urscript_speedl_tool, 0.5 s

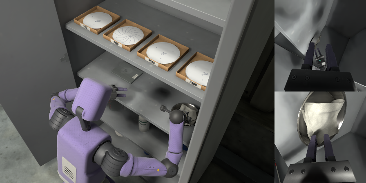R 232 1043 744, 36 78 52, 33 -62 71, 15. L -72 1022 896, 90 34 26, 24 -91 34, 24. Camera 1110, 0 75 66, 100 0 0

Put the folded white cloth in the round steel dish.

speedl(in_tool([0.000, -0.001, -0.027, 0.00, 0.00, 0.00]), a=5) # right
rq_move(197) # right
speedl(in_tool([0.000, 0.000, 0.000, 0.00, 0.00, 0.00]), a=5) # left
rq_move(164) # left
